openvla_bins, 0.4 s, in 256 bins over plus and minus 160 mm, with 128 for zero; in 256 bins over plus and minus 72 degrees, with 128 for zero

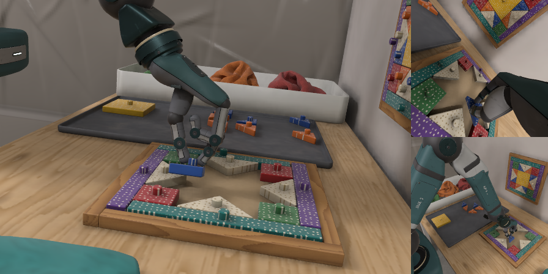R -15 26 575, -12 98 15, 98 14 -15, 2, tips 15 33 124, 16 58 125, 7 44 69. Base. Camera 1033, 9 -96 -28

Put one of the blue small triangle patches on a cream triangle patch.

125 143 125 127 130 128 0 128 128 128 128 128 128 128 128 128 128 128 128
